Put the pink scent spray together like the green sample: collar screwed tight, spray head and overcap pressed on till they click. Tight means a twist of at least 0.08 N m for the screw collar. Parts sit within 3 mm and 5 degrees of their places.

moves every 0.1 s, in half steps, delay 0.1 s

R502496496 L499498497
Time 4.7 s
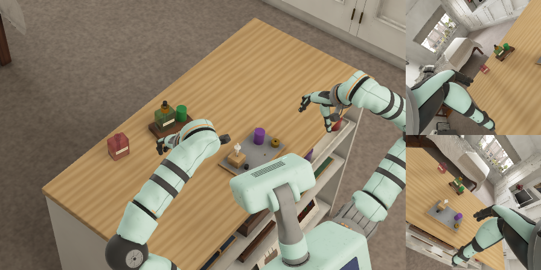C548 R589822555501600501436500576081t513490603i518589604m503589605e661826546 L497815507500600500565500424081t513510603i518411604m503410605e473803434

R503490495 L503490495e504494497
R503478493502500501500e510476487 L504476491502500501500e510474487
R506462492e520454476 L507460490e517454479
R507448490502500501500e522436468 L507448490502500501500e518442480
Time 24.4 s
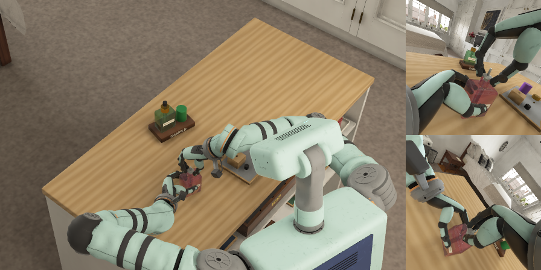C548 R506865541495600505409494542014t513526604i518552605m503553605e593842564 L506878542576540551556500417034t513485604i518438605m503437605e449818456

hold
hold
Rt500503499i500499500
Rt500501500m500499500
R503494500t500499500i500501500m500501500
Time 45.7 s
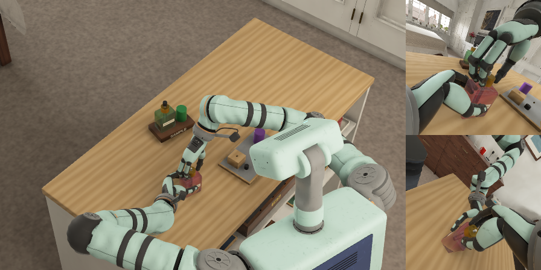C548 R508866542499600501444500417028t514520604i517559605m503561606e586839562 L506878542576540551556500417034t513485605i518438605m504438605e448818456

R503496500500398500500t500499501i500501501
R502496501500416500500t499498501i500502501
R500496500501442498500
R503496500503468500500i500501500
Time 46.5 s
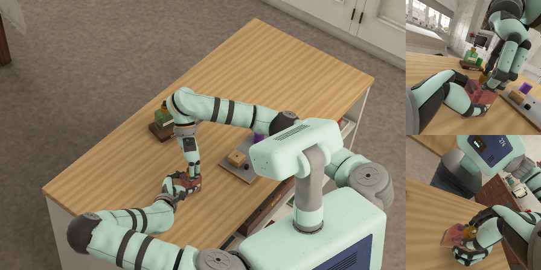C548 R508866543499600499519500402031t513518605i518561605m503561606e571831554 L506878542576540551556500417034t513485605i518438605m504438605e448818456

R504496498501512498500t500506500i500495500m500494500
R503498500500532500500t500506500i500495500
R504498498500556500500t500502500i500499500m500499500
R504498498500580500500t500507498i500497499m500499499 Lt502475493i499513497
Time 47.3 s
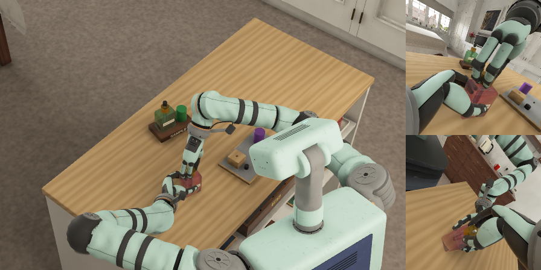C548 R508866542500600502442502419019t513524604i518555605m503558605e588839563 L506878542576540551556500417034t513485604i518438605m504437605e448818456

R501496498499604502500t501518494i500487496e544496517
R501496498500604503500
R501498498500604503500
R503498500499604502500e481474499
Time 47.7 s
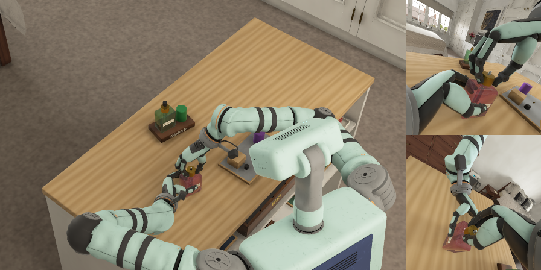C548 R507866541501600502401501485018t513525604i518554605m504558605e598838566 L506878542576540551556500417034t514484604i518438605m504437605e448818456

R503498500500604500500
R500498500502604501500
R500498500502604501500
R503498500501604498500
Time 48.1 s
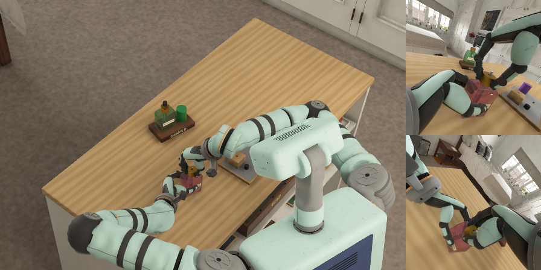C548 R506866541500600500426500568018t513525604i519554605m504558605e586827564 L507878542576540551556500417034t514484604i518438605m504437605e449818456

R503498500501600498500
R503498500503582500500
R504496501501560498500
R506496499500534500500
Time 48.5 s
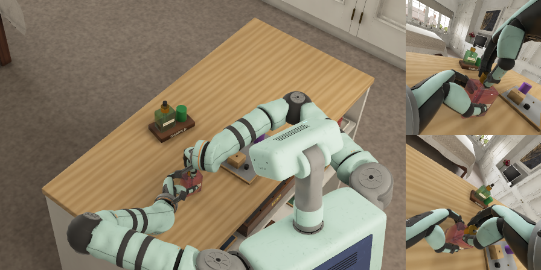C548 R506866542500600501480499598018t514526604i519554605m504558605e575815558 L507878542576540551556500417034t514485604i518438605m504437605e449818456

hold
hold
hold
R503496500500500500500
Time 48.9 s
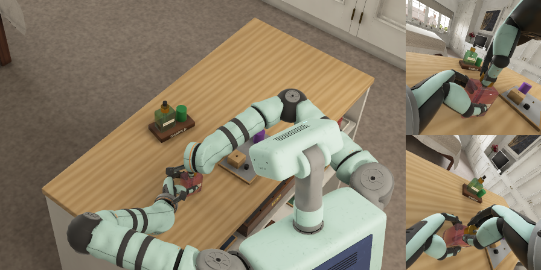C548 R506866542500600501495499600018t514525604i519554605m504558605e572810555 L507878542576540551556500417034t514485604i518438605m504437605e449818456

hold
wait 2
R504498498498496499500t500515495i498490497m500492497
R505498496500490497500t500506498i499496499m500497499
R507498497500472497500t500499500i501500500m500501500
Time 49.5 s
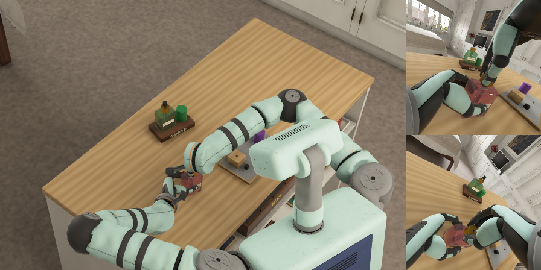C548 R506866542500600501493499600018t514525604i518554605m504558605e572811556 L507878542576540551556500417034t514485604i518438605m504437605e449818456

R507498497498452499500t500499500i501501500
R507498497498430499500t499498500i500501500m500502500
R506498499498412499500t499498500i499501500m500502500
R506498499498404499500t499497500i499501499m500504500
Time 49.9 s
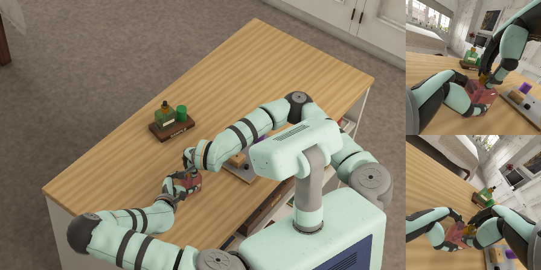C548 R506866542501600501452500588023t515523604i519558605m504559605e583823563 L506879542576540551556500417034t513485604i518438605m504437605e448818456

R504498498500404500500i500501499m500502500
R504498498500404500500
R504498501499402502500m500499500e552552510
R503498502499402502500i500499500
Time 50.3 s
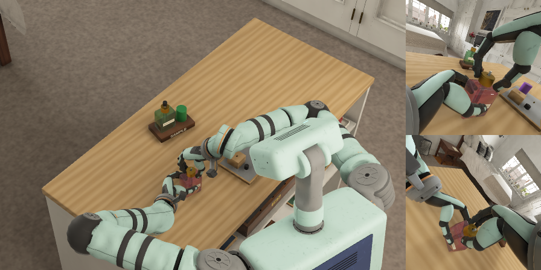C548 R507866541502600502406501534028t514520604i519560605m504562605e596835566 L506878542576540551556500417034t513484604i518438605m504437605e448818456

R503498502499402502500i500499500
R503496500499402502500
R503496500499404502500e478520487
R500496500497404500500i500499500
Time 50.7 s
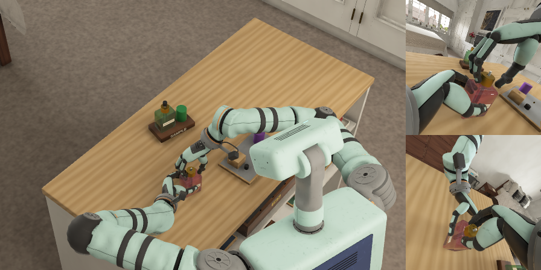C548 R508866542500600502405501470028t514520604i519560605m504561606e598839566 L506878542576540551556500417034t513484604i518438605m504437605e448818456

R500498500498404499500t500499500
R501498498500404500500t499498500i499501500
R501496498500404500500
R503496500500406500500i499502501
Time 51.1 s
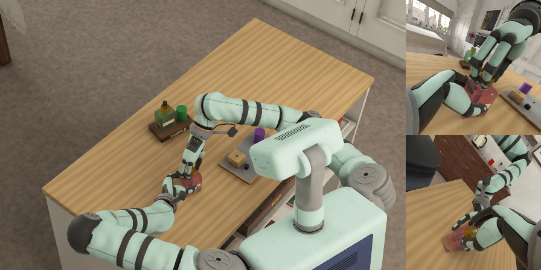C548 R508866542499600501450500414028t514519604i519559605m504561606e587838562 L506878542576540551556500417034t513484604i517438605m504437605e448818456

R503496500501410498500
R498496499503430500500
R496496499503456500500 Lt501476493i500514497m499509497
R500496500503478500500
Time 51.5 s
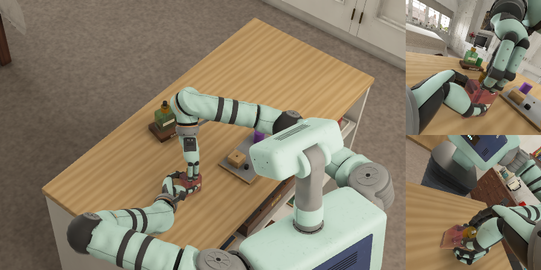C548 R507866542499600499512499401030t513518604i518561606m504561606e572831555 L506878542576540551556500417034t513484604i517438605m504437605e448818456

hold
Rt500499501
R503498500500500500500
hold
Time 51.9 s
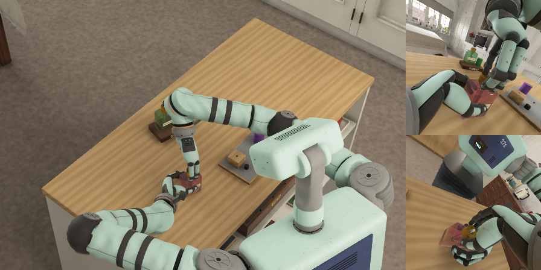C548 R507866543499600500522500402031t513518604i518561606m504561606e569830553 L506878542576540551556500417034t513484604i518438605m503437605e448818456

hold
R504498498500504500500t500504500i500496500m500497500
R504498498500510500500t500506500i500494500m500494500
R503498500500532500500t500507500i500494500
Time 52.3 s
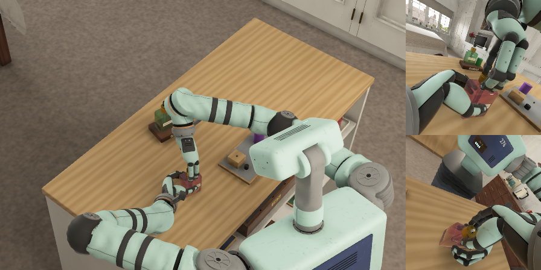C548 R507866542499600500519500402026t513520605i518558606m504559606e570830553 L506878542576540551556500417034t513484604i518438605m503437605e449818456

R503498500500558500500t500503499i500498499m500499499
R506496499502580501500t501510497i499495498m500499499
R506496499502596501500t502517494i499490496m500497498
R504496498499604502500t503521493i499488496m500495498e576538535
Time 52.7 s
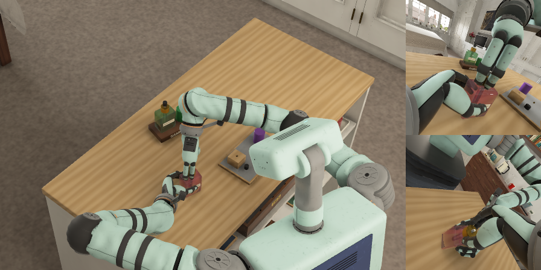C548 R507866542500600502471502404021t512522604i518556605m504557605e579835559 L506878542576540551556500417034t513485604i518438605m503437605e448818456

R501496498498606503500i500488496
R501496498499606502500t503520494i500487496m500493498
R502496497499606502500
R502496497500606503500e528486513
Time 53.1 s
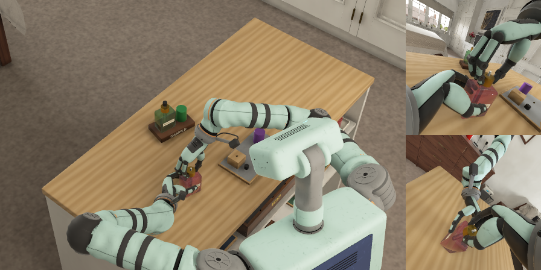C548 R507866542501600502411501455019t512524604i519555605m503556605e594839565 L506878542576540551556500417034t513484604i518438605m503437605e448818456

R501496498500606503500
R501498498499606502500
R501498498500604500500
R501496498502604501500
